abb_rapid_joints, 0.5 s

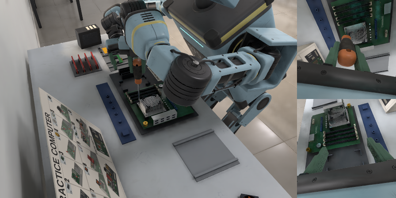R joints 79 65 -49 129 -69 57 -41, 397 -137 130, 0 82 -57, 100 1 0, 90. L joints 133 18 -80 108 106 -100 -25, 405 26 210, -1 1 -100, -89 46 1, 32. Torso joints 355. Base. Camera 659 735 732, -29 -69 -66, -92 40 -2
T_ROB_R: MoveAbsJ [78.8,64.8,-48.9,128.8,-68.9,56.5,-40.7], vmax, fine, tool0;
T_ROB_R: g_MoveTo 90.1;
T_ROB_L: MoveAbsJ [133.2,18.0,-80.3,107.9,106.1,-99.6,-25.0], vmax, fine, tool0;
T_ROB_L: g_MoveTo 31.6;
Set_torso [355.4];
Set_base [0.0,0.0,0.0];

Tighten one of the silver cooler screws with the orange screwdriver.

T_ROB_R: MoveAbsJ [78.8,64.8,-48.9,128.8,-68.8,56.5,-40.8], vmax, fine, tool0;
T_ROB_L: MoveAbsJ [130.9,17.3,-78.5,107.8,104.6,-101.8,-45.0], vmax, fine, tool0;
T_ROB_L: g_MoveTo 0.0;
Set_base [-0.2,0.0,0.0];
